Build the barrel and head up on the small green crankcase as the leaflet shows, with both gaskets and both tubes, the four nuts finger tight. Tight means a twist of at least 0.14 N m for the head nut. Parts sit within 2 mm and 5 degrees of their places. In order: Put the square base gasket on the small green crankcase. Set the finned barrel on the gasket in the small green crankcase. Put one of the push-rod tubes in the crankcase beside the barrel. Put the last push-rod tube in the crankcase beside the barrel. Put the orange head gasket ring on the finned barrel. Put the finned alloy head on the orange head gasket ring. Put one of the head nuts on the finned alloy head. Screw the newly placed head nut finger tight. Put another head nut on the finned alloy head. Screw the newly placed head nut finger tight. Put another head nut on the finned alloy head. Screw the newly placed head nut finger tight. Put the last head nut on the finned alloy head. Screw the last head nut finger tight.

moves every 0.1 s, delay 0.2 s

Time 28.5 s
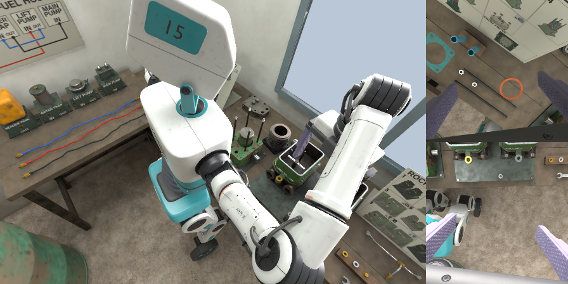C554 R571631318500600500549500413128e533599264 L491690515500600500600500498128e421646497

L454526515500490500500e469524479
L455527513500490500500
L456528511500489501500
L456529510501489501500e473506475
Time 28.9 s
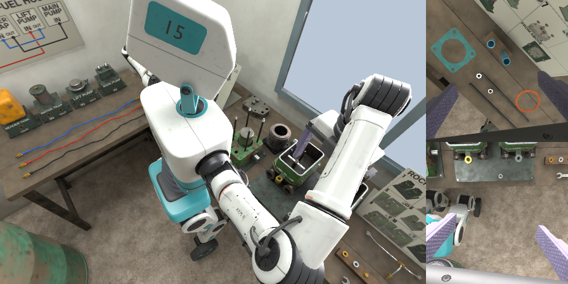C554 R571631318500600500549500413128e533599264 L471702521501600500599499514128e407656487

L456531510501489501500e473499474
L458533510500490501500e478503476
L462536509500490500500e483508478
L467542508501489500500e487507482
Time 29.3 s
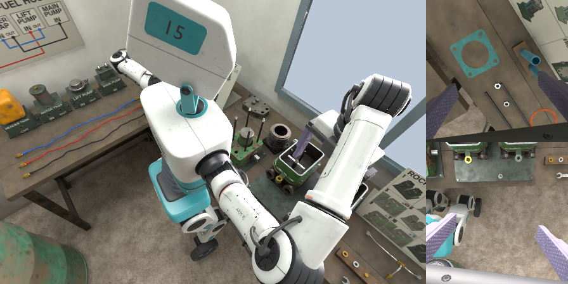C554 R571631318500600500549500413128e533599264 L450717526500600500595500532128e396658477

L473546505501489500500e491504487
L484549503500489500500e497506494
L493551502500490500500e502505501
L498547501501491500500e504505504
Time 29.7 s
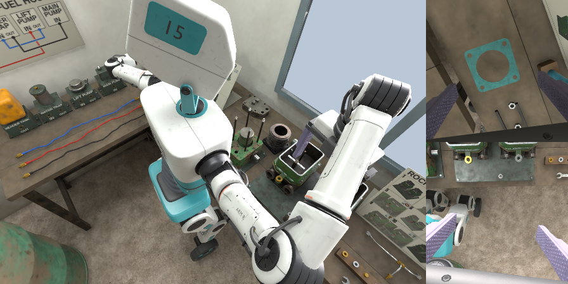C554 R571631318500600500549500413128e533598264 L440735528500600500589500545128e392661471

L500540500501492500500e504505504
L500530500501494500500
L500520500500496500500
L501510500
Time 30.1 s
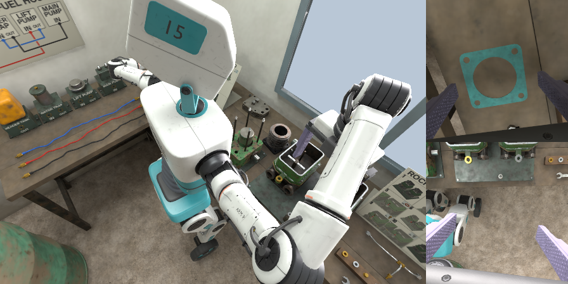C554 R571631318500600500549500413128e533599264 L440753528500600500583500556128e394663473

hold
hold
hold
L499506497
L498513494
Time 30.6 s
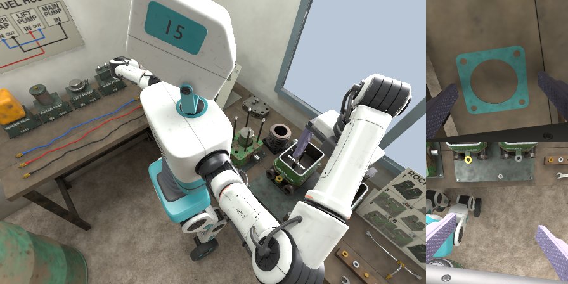C554 R571631318500600500549500413128e533599264 L440756528500600500582500557128e395663474

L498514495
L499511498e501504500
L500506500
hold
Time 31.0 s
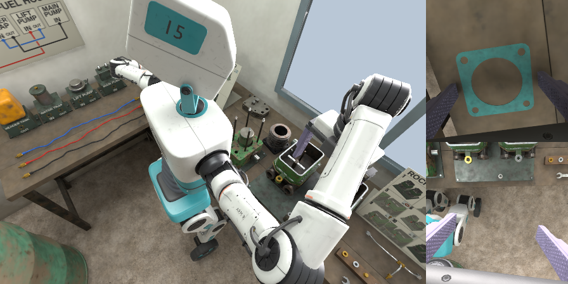C554 R571631318500600500549500413128e533599264 L439761527500600500582500557128e395663474

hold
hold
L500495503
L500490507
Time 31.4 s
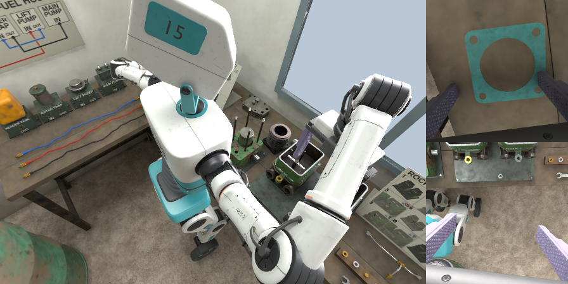C554 R571631318500600500549500413128e533599264 L439761527500600500582500557128e395664474

L501488514500501500500
L501489517500502500500
L501491516
L501494512500501500500
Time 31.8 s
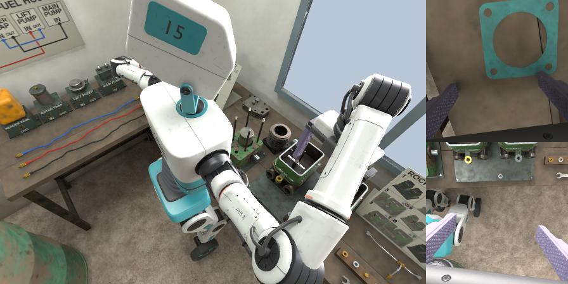C554 R571631318500600500549500413128e533599264 L440757532500600500583500556128e397662476

L500497506
hold
hold
hold
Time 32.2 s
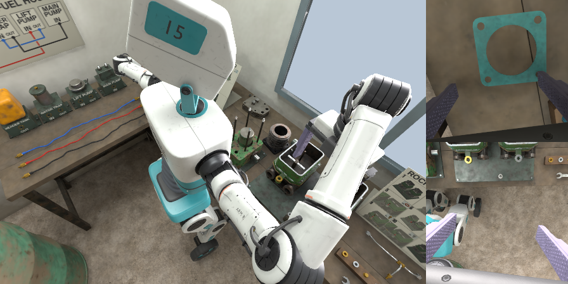C554 R571631318500600500549500413128e533599264 L440755535500600500584500555128e398661478

hold
L500497510500501500500e505501505
L500494521
L501493528500502501500e517488519
L501496529500502501500e521482522
L501503521500502500500e519483518
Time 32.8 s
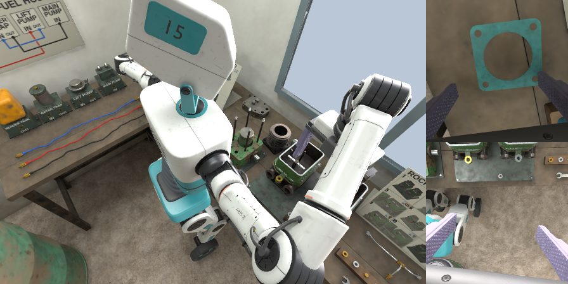C554 R571631318500600500549500413128e533599264 L440754541500600500584500554128e403659483

L500509511e515488514
L500508504
hold
hold
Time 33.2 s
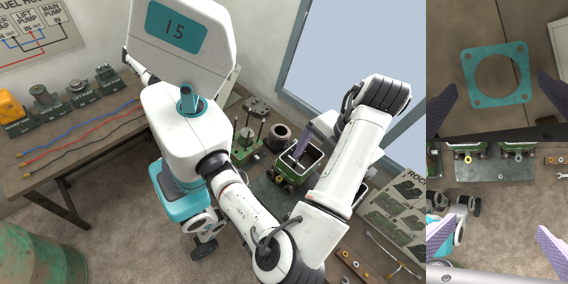C554 R571631318500600500549500413128e533599264 L440755549500600499585500552128e409654489

hold
L499507500
L499514500e509494507
L500515500e511493508
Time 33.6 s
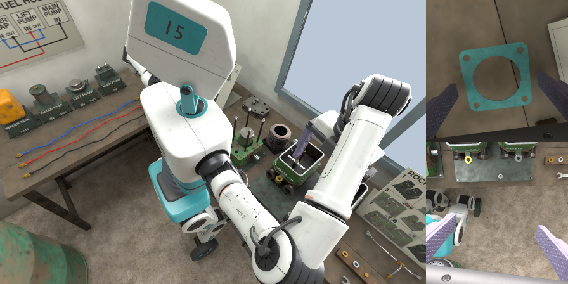C554 R571631318500600500549500413128e533599264 L440757549500600500585500552128e410654490

L501511500e509496506
L501506500e505498503
L500502500
hold
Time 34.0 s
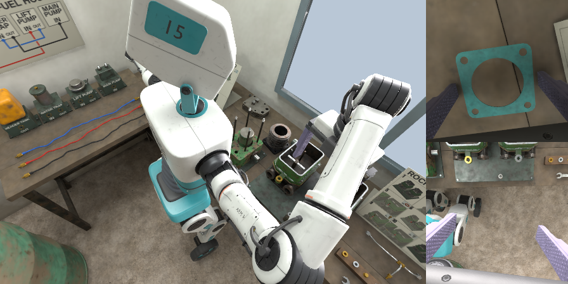C554 R571631318500600500549500413128e533598264 L440761549500600500585500552128e414652492

hold
L500501500500500500483
hold
hold
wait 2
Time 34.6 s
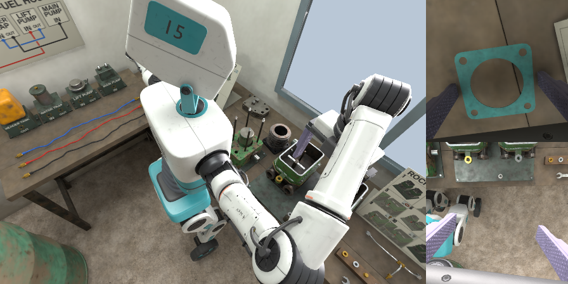C554 R571631318500600500549500413128e533598264 L440762549500600500585500552128e414652492

hold
hold
L500501500500500500493
L500501500500500500504
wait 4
L500489500
L500476500
L500462500
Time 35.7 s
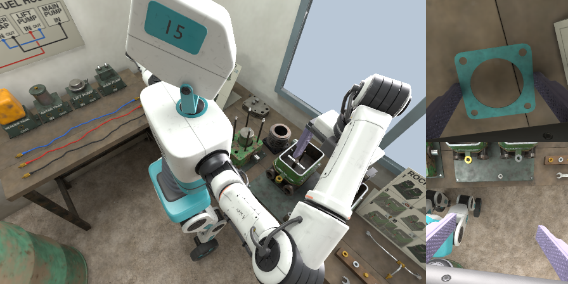C554 R571631318500600500549500413128e533598264 L440761549500600500586500552115e412652491

L500452499500499500500
L501448498
L504448495499499501500
L510451488499499501500
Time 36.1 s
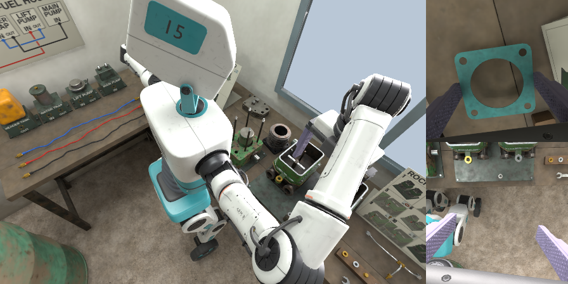C554 R571631318500600500549500413128e533598264 L440743549500600501585499553115e404653485

L516454481499498500500
L522459474
L526463470499499500500
L529468467e499501499
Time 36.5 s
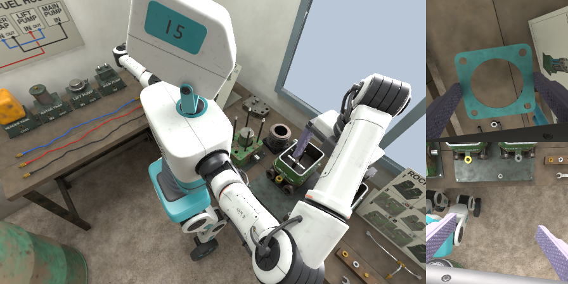C554 R571631318500600500549500413128e533598264 L445722543500600501584499555115e400652482

L531472465499499500500e501503501
L532474464e504501504
L533476463e507499507
L534478462499499500500e512498511
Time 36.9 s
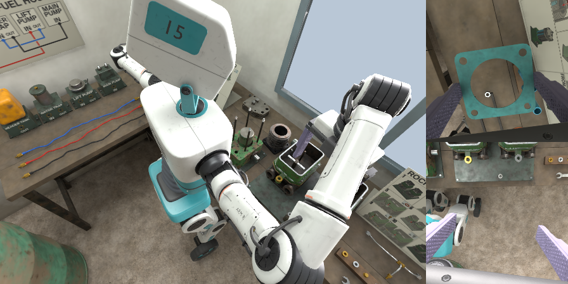C554 R571631318500600500549500413128e533599264 L458708528500600501583499556115e400652481

L534480461
L534481461498499499500
L534483460
L535484460499499500500
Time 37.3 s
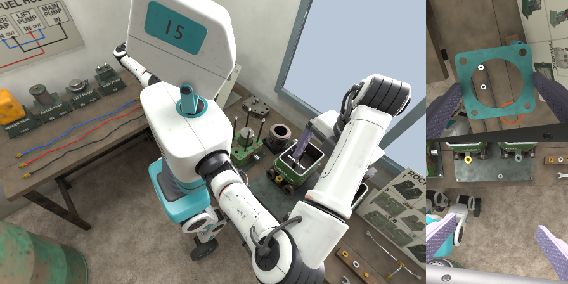C554 R571631318500600500549500413128e533598264 L472699512499600502582500557115e405651486

L535484460
L535485460499499500500
L535486460
L535487460
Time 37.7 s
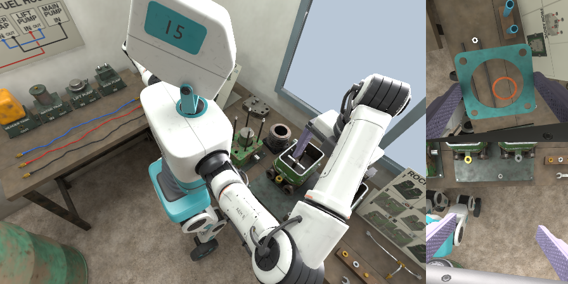C554 R571631318500600500549500413128e533598264 L489691493499600501581500559115e418647495

L535487459499499499500e542483515
L535487460e544479512
L534486460499499500500e549476508
L534487460
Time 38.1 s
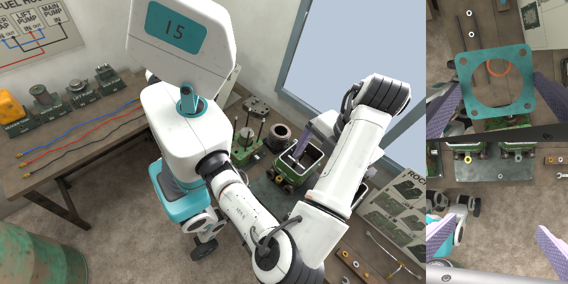C554 R571631318500600500549500413128e533598264 L504685476500600501580499560115e437639502

L535487460499499499500
L535488460499499499500
L535488460499499499500
L535488460e550479486
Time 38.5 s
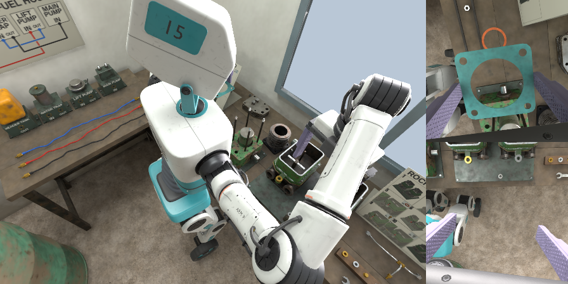C554 R571631318500600500549500413128e533598264 L519679458499600501579500561115e461630502

L535489461499499499500e548479481
L534489461
L533491461500499499500
L531493465500499499500
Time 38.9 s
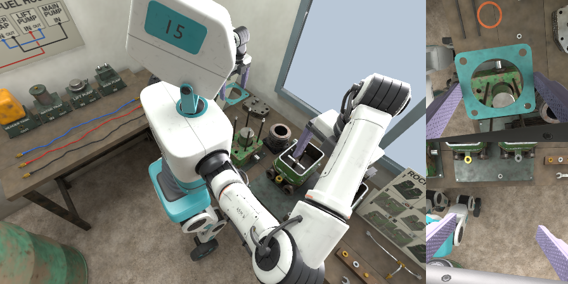C554 R571631318500600500549500413128e533598264 L532675443499600500578500562115e483621494

L526495471
L519499480
L512503487
L506503494
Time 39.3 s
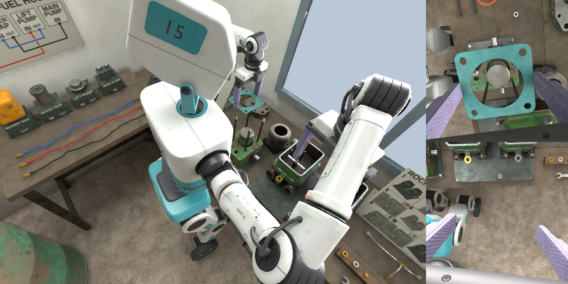C554 R571631318500600500549500413128e533598264 L545672428500600501578500563115e497617484

hold
L500500500
hold
L500501499
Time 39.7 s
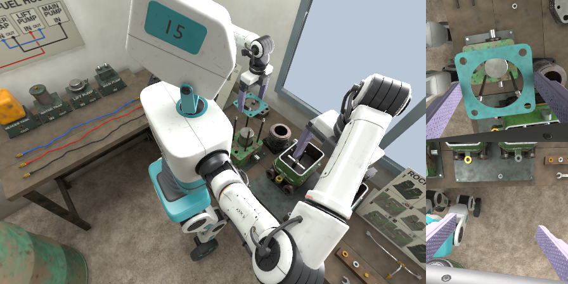C554 R571631318500600500549500413128e533598264 L547673426500600500578500563115e499618483

L501508497500499500500
L502518494
L503528492
L504533491e508510498
L502529494
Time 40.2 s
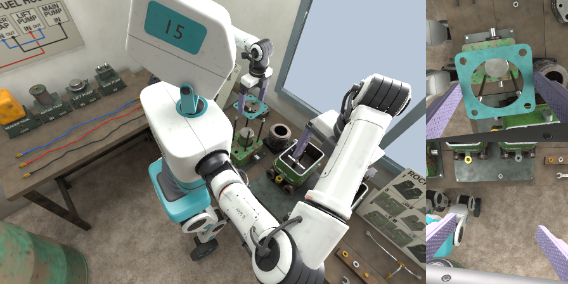C554 R571631318500600500549500413128e533598264 L547680424500600500577500564115e501620482

L501521498
L500516500
L500515500
L500521500
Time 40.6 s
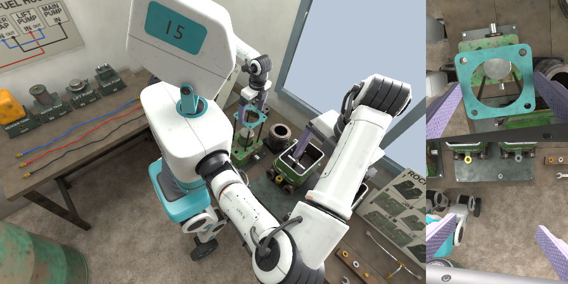C554 R571631318500600500549500413128e533599264 L548690422500600500577500564115e503624482

L500529500
L500536500
L500541500
L500543500
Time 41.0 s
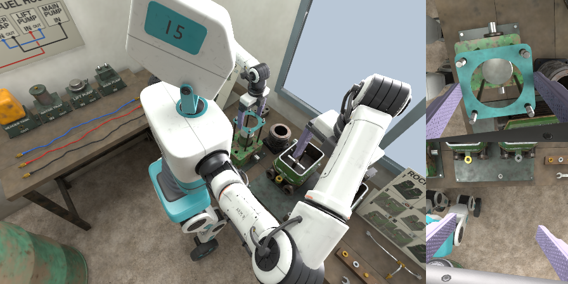C554 R571631318500600500549500413128e533599264 L548703422500600500577500564115e504630483

L500543500
L500542500
L500541500e504519499
L500537500e504516498
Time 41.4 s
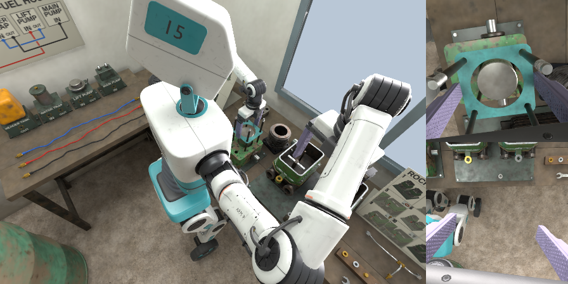C554 R571631318500600500549500413128e533599264 L548719422500600500577500564115e507640483

L500530500
L500520500
L500512500
L500506500
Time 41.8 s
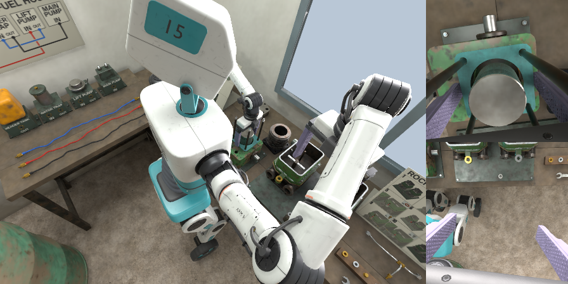C554 R571631318500600500549500413128e533598264 L548734422500600500577500564115e508647482

hold
hold
L500500500500500500514
hold
hold
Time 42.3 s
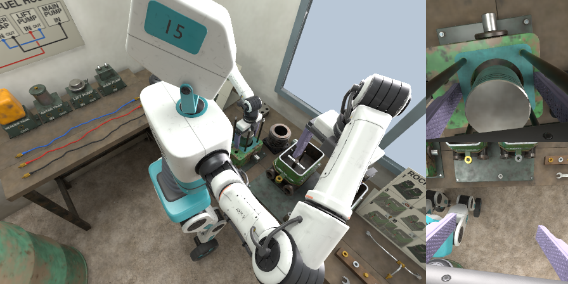C554 R571631318500600500549500413128e533598264 L548737422500600500577500564115e508647482

hold
hold
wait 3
L500488500
L500474500
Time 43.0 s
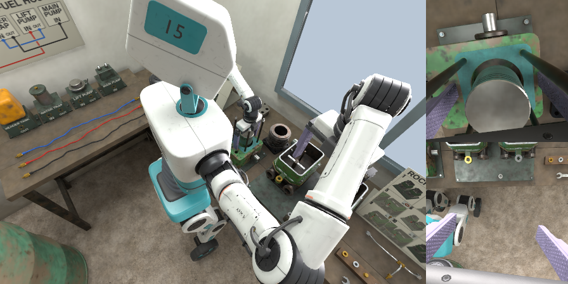C554 R571631318500600500549500413128e533598264 L548737422500600500577500564128e508647482

L500463500
L500458500
L500456500
L500456500
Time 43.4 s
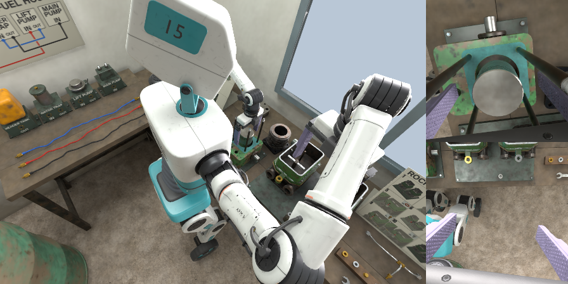C554 R571631318500600500549500413128e533598264 L548719422500600500577500564128e506640484

L500456500
L500456500e495475497
L500456500
L502456500500500501460
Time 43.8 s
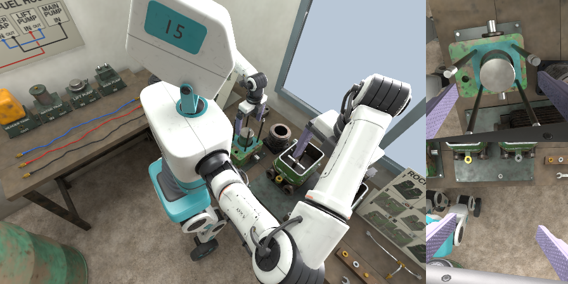C554 R571631318500600500549500413128e533599264 L548702422500600500577500564128e504630483

L510457496500501501460
L520463491500502500460
L534480486500503500500
L546497484501504500460
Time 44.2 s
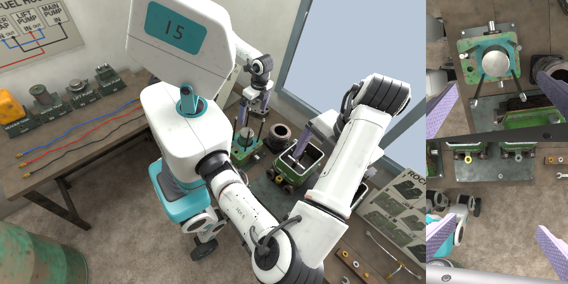C554 R571631318500600500549500413128e533599264 L554683420500600500578500562105e505622479

L552509490501504500460
L552516498500504499460
L549522511500504498463
L544527521500504498500
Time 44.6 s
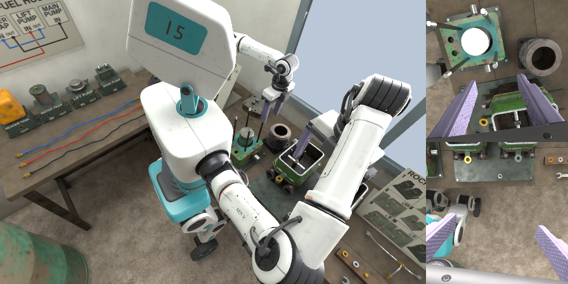C554 R571631318500600500549500413128e533599264 L573685416499600500582501558047e517624465

L538533527500504499500
L532538529500504499500
L525543527501504498500
L519546523501504498500
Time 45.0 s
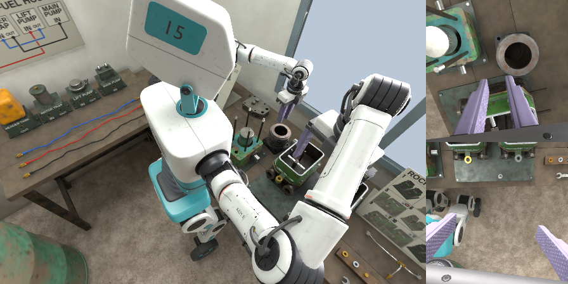C554 R571631318500600500549500413128e533599264 L590698426499600499585502553028e523634460

L512546516501503499500
L508542510500503499500
L504532505
L501521502501501499500
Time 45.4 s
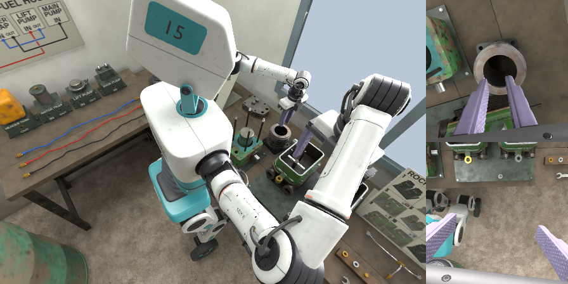C554 R571631318500600500549500413128e533599264 L596717433499600500588501548028e525645458

L500511501
hold
hold
L500500500
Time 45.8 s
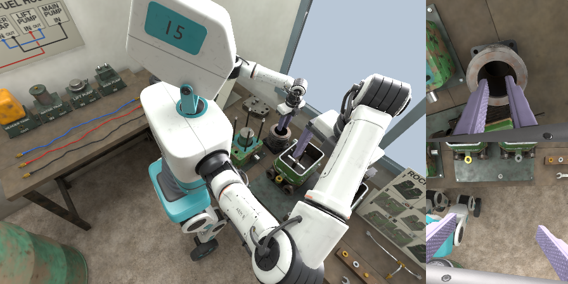C554 R571631318500600500549500413128e533599264 L596723434500600500588500547028e525648458

L500501500
L500504500500498500500
L500509499500496500500
L500516499
L500521499
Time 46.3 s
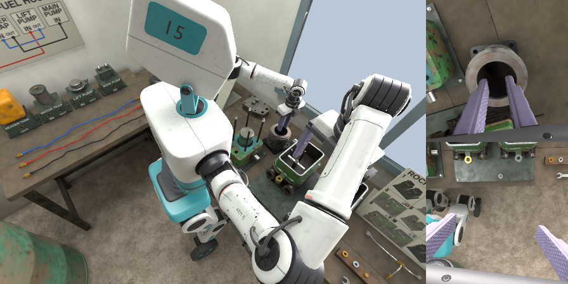C554 R571631318500600500549500413128e533599264 L596725434500600500587500550028e525648458

L500519500
L500515500
L500508500
hold
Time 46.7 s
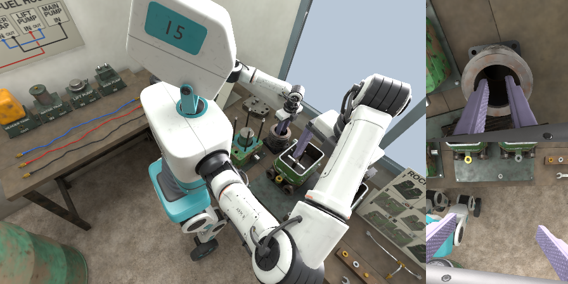C554 R571631318500600500549500413128e533599264 L596733434500600500586500550028e526653457

hold
hold
L500500501500499500534
L500501501
L500500500
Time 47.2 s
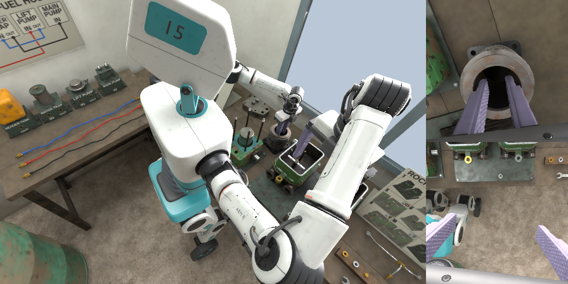C554 R571631318500600500549500413128e533599264 L596734434500600500586500551028e526653457

hold
hold
L500499500
L500495500
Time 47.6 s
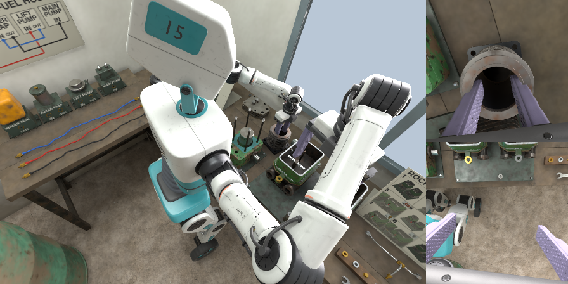C554 R571631318500600500549500413128e533599264 L596734434500600500586500551044e526653457

L500492500
L500489500
L500487500
L500485500
L501484499
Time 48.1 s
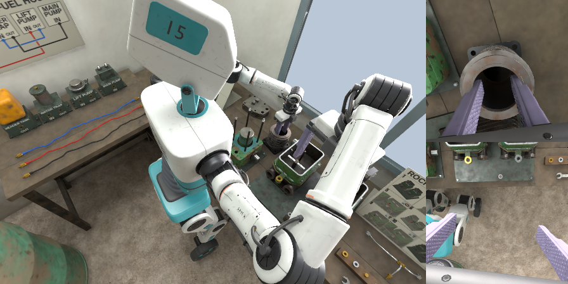C554 R572631318500600500549500413128e533599264 L596734434500600500586500551044e525653458

hold
hold
L500488500
hold
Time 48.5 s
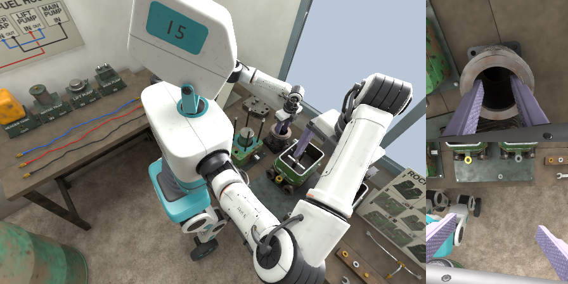C554 R572631318500600500549500413128e533599264 L596733434500600500586500551044e526652457

hold
hold
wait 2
L500483499
L500477499
